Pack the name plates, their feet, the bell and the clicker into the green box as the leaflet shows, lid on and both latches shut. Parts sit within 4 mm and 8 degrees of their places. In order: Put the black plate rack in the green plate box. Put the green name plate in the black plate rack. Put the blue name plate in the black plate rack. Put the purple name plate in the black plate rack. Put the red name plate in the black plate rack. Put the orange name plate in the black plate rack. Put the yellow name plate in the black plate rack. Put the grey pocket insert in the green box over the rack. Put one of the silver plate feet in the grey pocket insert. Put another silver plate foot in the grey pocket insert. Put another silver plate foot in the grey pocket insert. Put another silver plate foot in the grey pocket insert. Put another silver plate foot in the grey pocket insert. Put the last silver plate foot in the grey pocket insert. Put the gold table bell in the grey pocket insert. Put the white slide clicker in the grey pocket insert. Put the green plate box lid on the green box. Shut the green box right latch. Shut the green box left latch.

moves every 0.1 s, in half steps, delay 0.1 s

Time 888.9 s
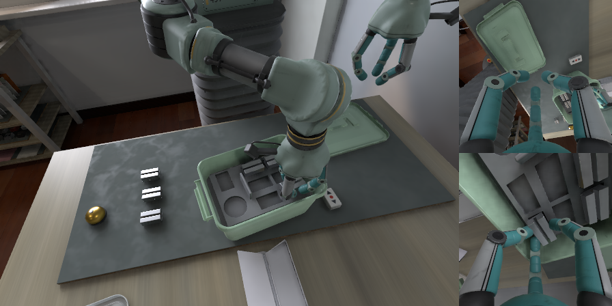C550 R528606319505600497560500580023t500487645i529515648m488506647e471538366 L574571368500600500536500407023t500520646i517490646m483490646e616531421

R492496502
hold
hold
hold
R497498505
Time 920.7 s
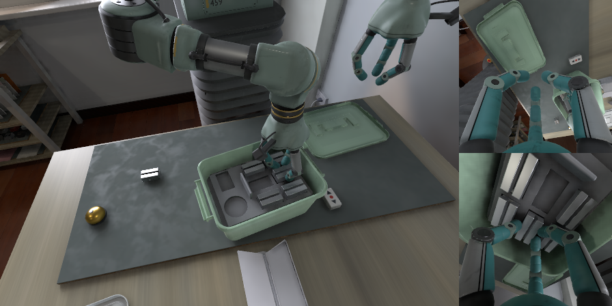C550 R524608336504600494465507594022t500467647i510506646m489506646e455536361 L574571368500600500536500407023t500520646i517490646m483490646e616532421

hold
hold
R497500503
hold
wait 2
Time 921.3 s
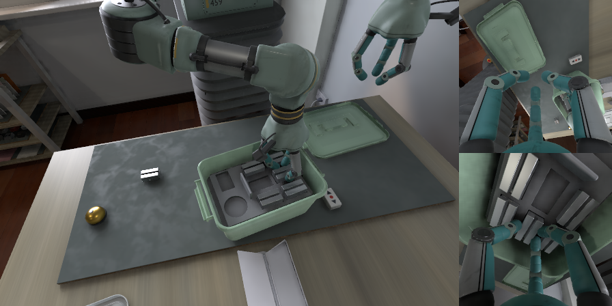C550 R524609336504600494465507594022t500467647i510506646m489506646e455537361 L574571368500600500536500407023t500520646i517490646m483490646e616532421

R499498503
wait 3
Rt500495500i505503500m495503500
Rt500492500
Rt500489500
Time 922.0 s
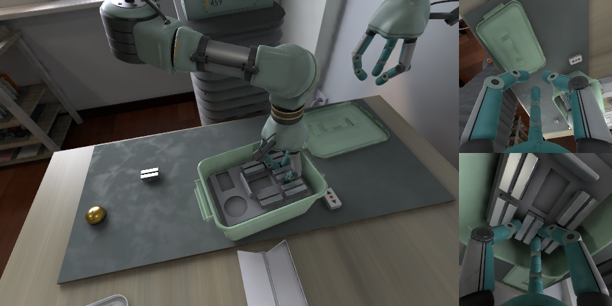C550 R524609336504600494465507594026t500465648i512507645m488507646e455537361 L574571368500600500536500407023t500520646i517490646m483490646e616532421

Rt500494500i505503500m495503500
Rt500501500i505503500
Rt500505500i505503499
Rt500508500i505504500m497502501
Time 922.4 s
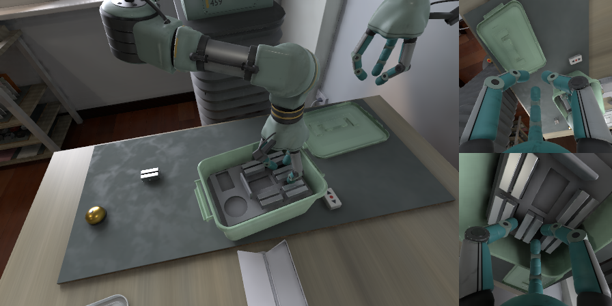C550 R524609336504600494465507594036t500460647i517509645m483510645e455537361 L574571368500600500536500407023t500520646i517490646m483490646e616532421

Ri505505500m499501501
Rt500501500i505505502m500500501
Rt500498500i503504502m502499500
Rt500497500i499502502m501499500
